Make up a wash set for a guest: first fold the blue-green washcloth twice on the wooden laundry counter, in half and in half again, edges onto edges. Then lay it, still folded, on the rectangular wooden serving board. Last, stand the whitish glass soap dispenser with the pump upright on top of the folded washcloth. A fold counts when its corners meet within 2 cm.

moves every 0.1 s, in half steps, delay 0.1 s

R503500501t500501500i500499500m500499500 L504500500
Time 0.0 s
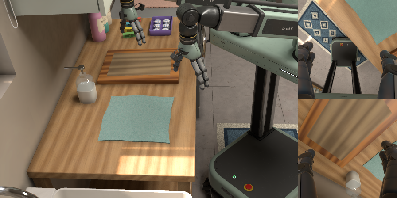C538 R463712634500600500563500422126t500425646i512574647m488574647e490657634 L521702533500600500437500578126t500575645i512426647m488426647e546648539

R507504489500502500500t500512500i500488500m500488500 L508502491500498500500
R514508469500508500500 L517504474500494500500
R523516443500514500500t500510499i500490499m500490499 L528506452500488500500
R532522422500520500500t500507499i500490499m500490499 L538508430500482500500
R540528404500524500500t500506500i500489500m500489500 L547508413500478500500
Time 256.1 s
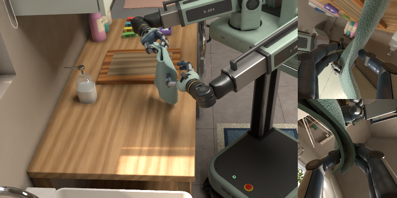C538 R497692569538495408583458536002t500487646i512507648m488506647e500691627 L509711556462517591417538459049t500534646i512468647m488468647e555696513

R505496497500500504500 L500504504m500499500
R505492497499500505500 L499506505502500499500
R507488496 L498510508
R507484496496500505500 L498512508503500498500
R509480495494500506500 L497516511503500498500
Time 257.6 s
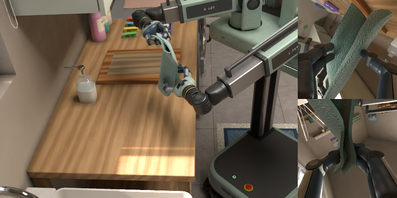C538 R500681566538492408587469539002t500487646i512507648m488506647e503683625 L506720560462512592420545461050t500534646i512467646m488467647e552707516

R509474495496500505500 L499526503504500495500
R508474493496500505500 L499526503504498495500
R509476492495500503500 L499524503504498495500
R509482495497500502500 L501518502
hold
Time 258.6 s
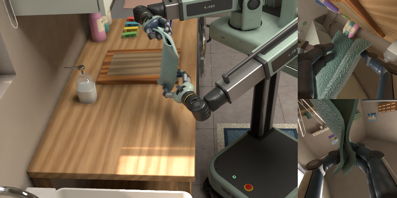C538 R501674565538490408588473540002t500487646i512507648m488506647e504679624 L505726561462510592422550462050t500534646i512467646m488467647e551712516

hold
hold
hold
hold
hold
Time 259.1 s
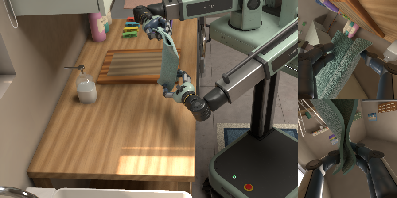C538 R501674565538490408588473540002t500487646i512507648m488506647e504679624 L505726561462510592422550462050t500534646i512467646m488467647e551712516

hold
hold
hold
hold
hold
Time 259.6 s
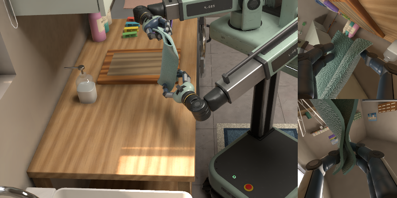C538 R501674565538490408588473540002t500487646i512507648m488506647e504679624 L505726561462510592422550462050t500534646i512467646m488467647e551712516

R494500497501500497500 L504500500503500501500
R484500493501500495500 L507498501504500500500
R479500491504500491500 L509496500506500499500
R478502490503500489500 L510496501508500498500
R478502490505500488500 L510496501508500498500
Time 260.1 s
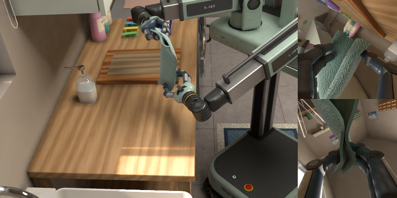C538 R498674563538490408587469539002t500487646i512507648m488506647e501679623 L506725561462508592422551464050t500534646i512467646m488467647e552713516

R478504490505500488500 L511496503508500498500
R476502491505498488500 L511496503508500498500
R476504491505498488500 L513498502510500497500
R476504491505498488500 L513498502510500497500
R475508489506500487500 L513498502510500497500
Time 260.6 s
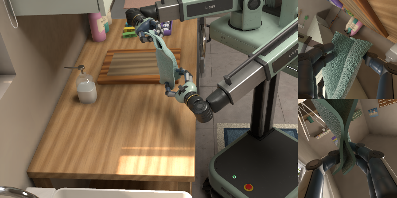C538 R492675561538490408583460539002t500487646i512507648m488506647e495680621 L508724562462503592424555467051t500534646i512467646m488467647e553714517

R475510489506500487500 L513498502508500498500
R476514491507500489500 L513498502507500496500
R476516491507498489500 L515498503509500495500
R476518491507498489500 L515498503510500497500
R475520489508498486500 L515498503510500497500
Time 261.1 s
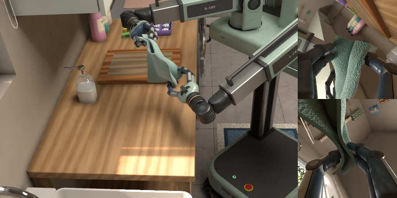C538 R486678559538491408578451537002t500487646i512506648m488506647e489681619 L510724562462498592425560470051t500534646i512467646m488467647e555716517

R478522490506500487500 L515498503510500497500
R484516493507500492500
hold
R499502498502500499500
hold
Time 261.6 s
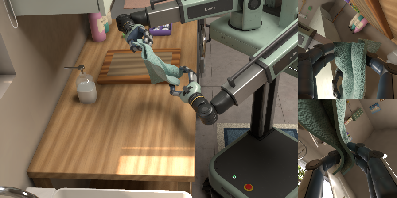C538 R483681558538492408575445536002t500487646i512506648m488506647e486683618 L512723563462495592426562473051t500534646i512467646m488467647e557717518

hold
hold
hold
hold
hold
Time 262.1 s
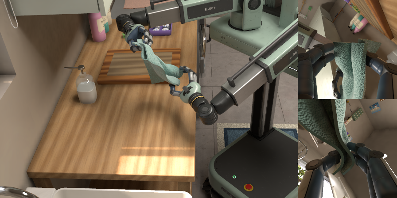C538 R482681558538492408575445536002t500487646i512506648m488506647e486683618 L512723563462495592426562473051t500534646i512467646m488467647e557717518

hold
R499504498502500496500 L504498502497494495500
R495508496503500494500 L503496505492488491500
R491510496505500493500 L502496508490484487500
R491510496505500493500 L502496508489482485500
R489510497508500493500 L501496506488480484500
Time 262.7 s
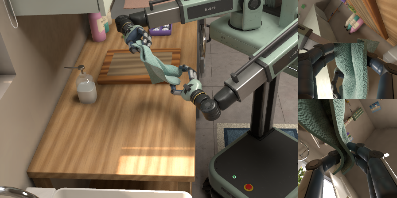C538 R481682558538493408573441535002t500487646i512506648m488506647e484684618 L511723564455502589433565465051t500534646i512467646m488467647e561713521

R488510495508500493500 L501494506487480485500
R488510495506500494500 L501496506487482485500
R490510494505500493500 L499496507488482486500
R490510494505500493500 L499496507487482485500
R490510494507500492500 L499496507487482485500
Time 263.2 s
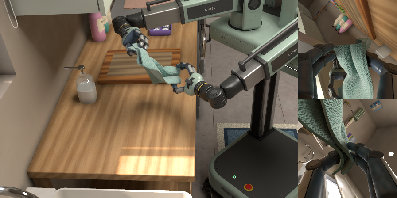C538 R478684557538495408570436532002t500487646i512506648m488506647e481685617 L510722565444516581446568450051t500534646i512467646m488467647e567705527

R489510497508500493500 L501496506487482485500
R489510497506498494500 L499496507487482485500
R489510497506498494500 L499496505487482485500
R490510494506500494500 L499498505488484486500
R495506496504500495500 L500498504492488491500
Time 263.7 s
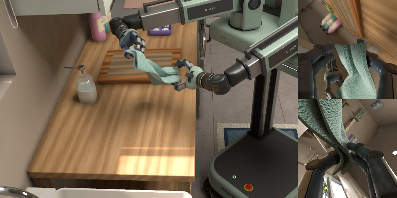C538 R475686556538497408566431530002t500487646i512506648m488506647e478685616 L509721566437530572461568438051t500534646i512467646m488467647e572697533

hold
L503500501499498498500
hold
hold
hold
L504500495507508501500
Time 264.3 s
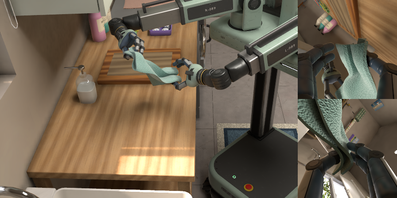C538 R474686556538498408566430529002t500487646i512506648m488506647e478685616 L509721567436533570465568436051t500534646i512467646m488467647e572696534

L504500491516516500500
L504500486523520501500
L505500485527522503500
L506500487529522502500
L505500485529522502500
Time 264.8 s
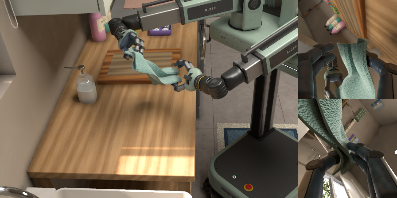C538 R474686556538498408566430529002t500487646i512506648m488506647e478685616 L510721565446521581457576452051t500534646i512467646m488467647e566702526

L504502486529520502500
L504502486530520504500
L502502487530520504500
L502504487527520503500
L502504492520514502500
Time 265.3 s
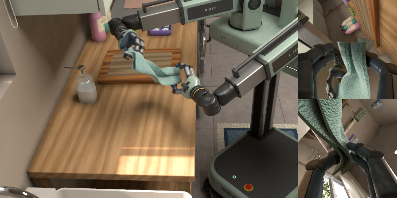C538 R474686556538498408566430529002t500487646i512506648m488506647e478685616 L510720562458502591450583475051t500534646i512467646m488467647e558711519

L504502495
hold
hold
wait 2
L501502497505504501500t500495500i500505500m500505500
L500504496513508502500
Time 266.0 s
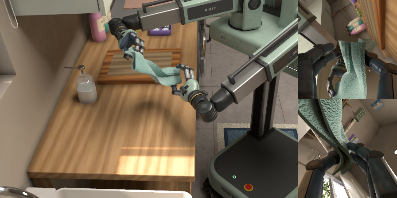C538 R474686556538498408566430529002t500487646i512506648m488506647e478685616 L510720562461497592449584481050t500534646i512467646m488467647e556714517

L499508494518510503500t500494500i500505500m500505500
L499510494517510506500t500494500i500505500m500505500
L499510494515510505500t500494500i500505500m500505500
L500510496512508505500t500494500i500505500m500505500
L498510497t500494500i500505500m500505500
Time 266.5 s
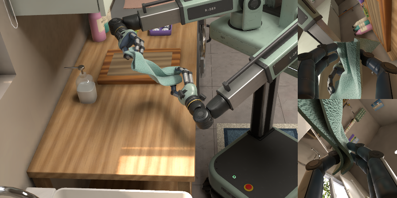C538 R474686556538498408566430529002t500487646i512506648m488506647e478685616 L510722561468486594445584494033t500525646i512475646m488475647e551722515

L499508498t500494500i500504500m500505500
L499508498t500494500i500504500m500505500
L499508498t500494500i500504500m500505500
L499508498t500494500i500504500m500505500
L497508499t500494500i500505500m500506500
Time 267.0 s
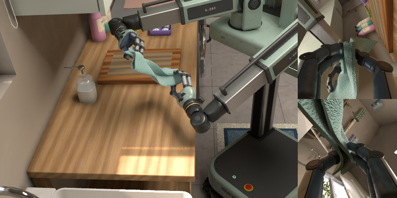C538 R474686556538498408566430529002t500487646i512506648m488506647e478685616 L509723560469483594445583497018t500517646i512481646m488482647e549724514

L497508499t500494499i500505500m500506500
L498508501t500493499i500505500m500506500
L500508500t500493499i500506499m500507499
L500508500t500498499i500506499m500508499
L499506498i500506500m500504499
